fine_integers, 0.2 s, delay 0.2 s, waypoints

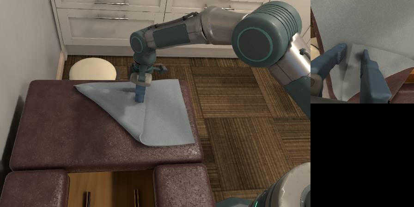R 697 -10 19, -7 10 -99, -59 80 12, 42. Camera 327 482 786, 32 -53 -79, -77 -63 11
69704,-1018,1930,9639,-29479,-1754,4157

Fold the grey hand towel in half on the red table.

69631,-1044,1818,9643,-29476,-1759,3156
